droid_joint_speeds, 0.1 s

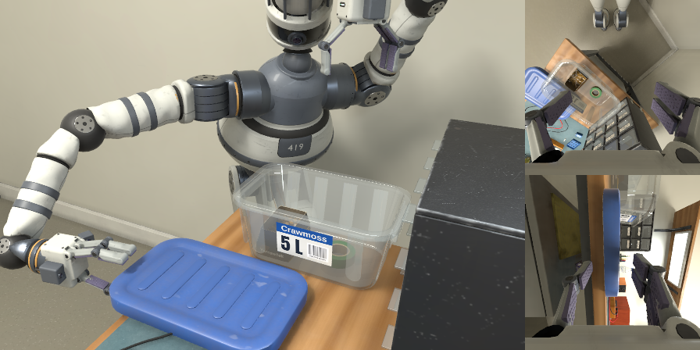R joints 116 78 37 56 36 -91 -42, 418 -456 14, 57 82 0, -1 0 100, 65. L joints 170 7 83 68 -39 -109 66, 343 11 313, 0 0 -100, 0 100 0, 120. Torso joints 355. Camera 1098 -434 511, -85 29 -44, 32 95 0

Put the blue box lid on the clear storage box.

[-0.01, -0.01, 0.01, 0.00, 0.01, 0.00, -0.01, 0.79, 0.00, 0.00, 0.00, 0.00, 0.00, 0.00, 0.00, 0.00, 0.000]
